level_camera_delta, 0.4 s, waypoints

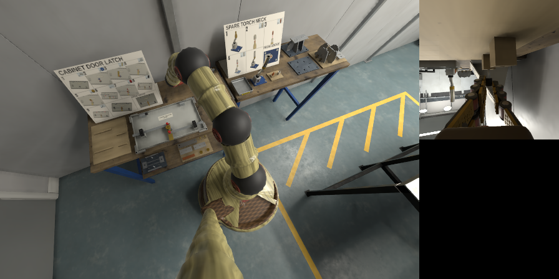R 8 678 787, 80 25 54, -56 0 83, 12. Base. Camera 755, 0 92 39, 100 0 0

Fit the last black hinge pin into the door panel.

R497453494504502505495 B500500500
